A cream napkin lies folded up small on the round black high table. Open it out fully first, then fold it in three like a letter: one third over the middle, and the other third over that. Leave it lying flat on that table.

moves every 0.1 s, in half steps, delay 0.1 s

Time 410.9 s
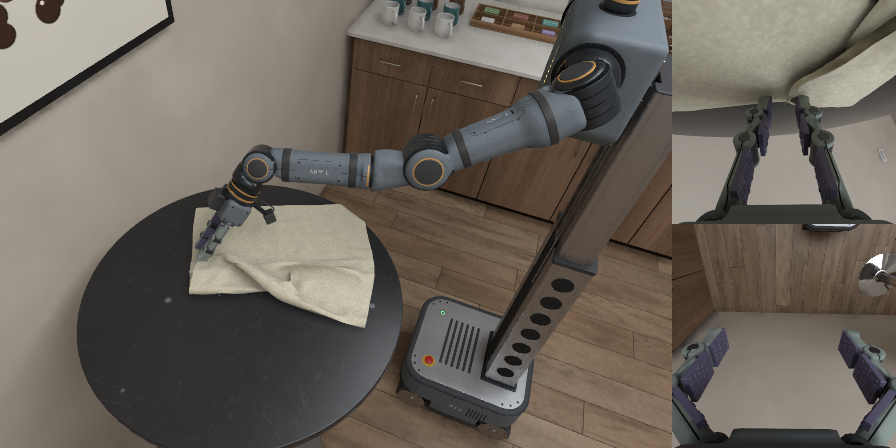C547 R594623596500600500462500407106e673551580 L442700417446578469531485406024e554647431

L509486530518514497500
L516470534520514494503
L532452525520512487500
L547438511517508480500
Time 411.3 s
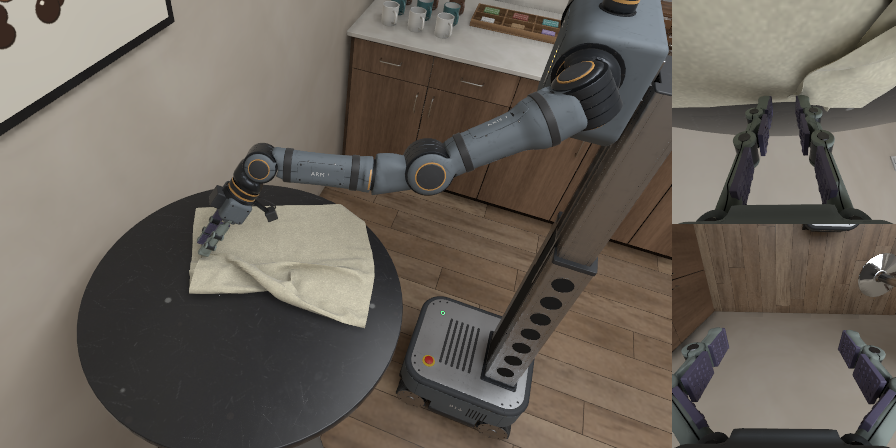C547 R594623596500600500462500407106e673551580 L442699421445581478526491404024e555649429

L569442489516506472500
L586454470514504466500
L598468454512502463500
L604476445511502460500
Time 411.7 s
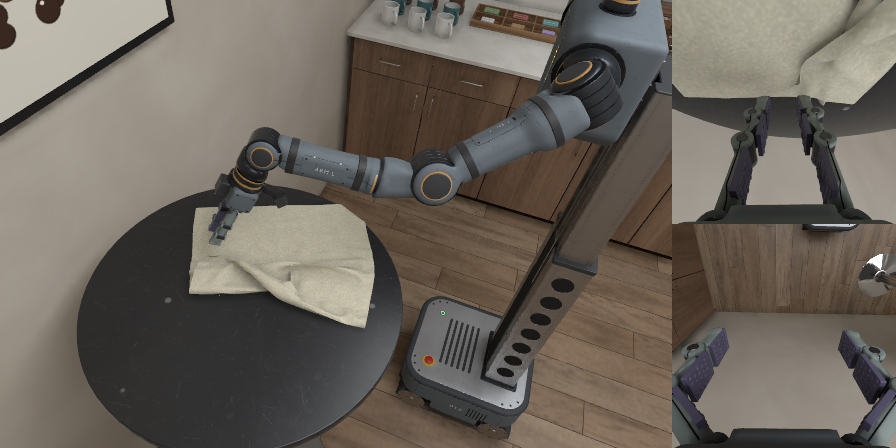C547 R594623596500600500462500407106e673551580 L452690420456589488522497402027e558651421

L606480442511500460500
L605482439511500460503
L605484439511500460500
L608486439510502459500
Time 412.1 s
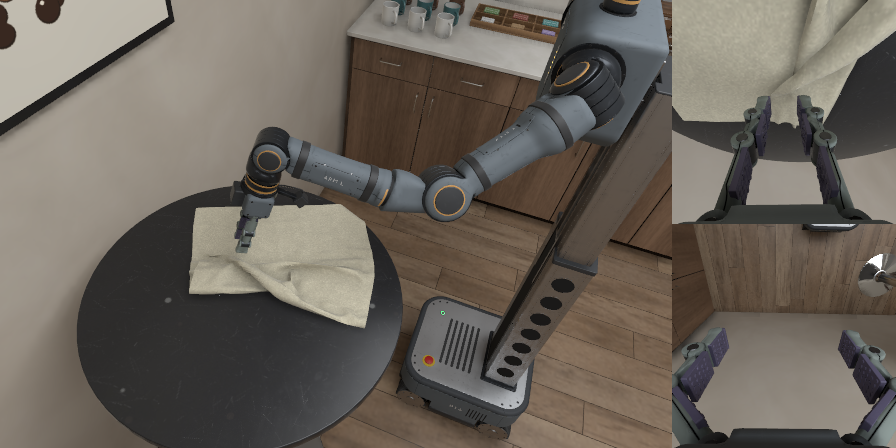C547 R594623596500600500462500407106e673551580 L467688412474596493521499402027e562651410

L608488439509504460500
L610492440509504463500
L609498441508506465500
L609502441507508467500
